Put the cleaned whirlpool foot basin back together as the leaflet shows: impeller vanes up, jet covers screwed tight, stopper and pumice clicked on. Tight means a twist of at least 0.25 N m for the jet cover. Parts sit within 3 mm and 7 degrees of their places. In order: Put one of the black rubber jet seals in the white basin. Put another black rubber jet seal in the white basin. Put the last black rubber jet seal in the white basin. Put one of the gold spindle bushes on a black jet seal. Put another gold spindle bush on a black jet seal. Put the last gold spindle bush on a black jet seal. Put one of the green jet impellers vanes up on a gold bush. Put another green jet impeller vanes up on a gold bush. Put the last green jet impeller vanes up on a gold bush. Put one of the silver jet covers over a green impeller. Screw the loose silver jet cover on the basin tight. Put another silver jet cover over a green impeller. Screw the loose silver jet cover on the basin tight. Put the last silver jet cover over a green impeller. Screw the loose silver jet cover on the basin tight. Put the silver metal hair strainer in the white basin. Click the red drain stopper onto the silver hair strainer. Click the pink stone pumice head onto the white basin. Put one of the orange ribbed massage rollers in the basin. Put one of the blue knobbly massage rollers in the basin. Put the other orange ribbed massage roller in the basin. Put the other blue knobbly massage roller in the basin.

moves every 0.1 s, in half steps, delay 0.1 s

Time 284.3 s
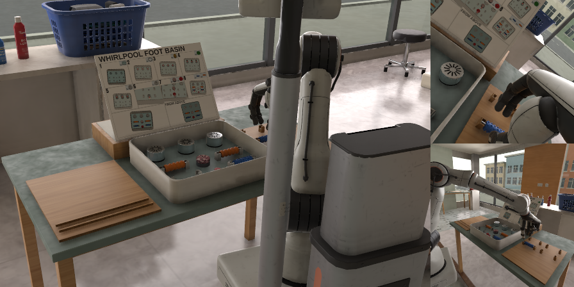C525 R550668658497600502447497584040t521536677i534597678m509597678r486557594l469556584e562575535

R506530506
R500518500
R498506496
hold
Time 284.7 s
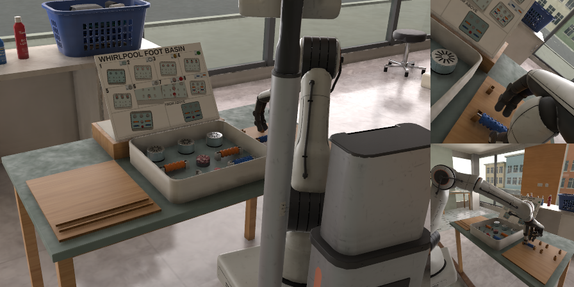C525 R551675660497600502447497585040t521536677i534597678m509597678r486557594l469556584e562576537

hold
hold
R502504504
R503512508
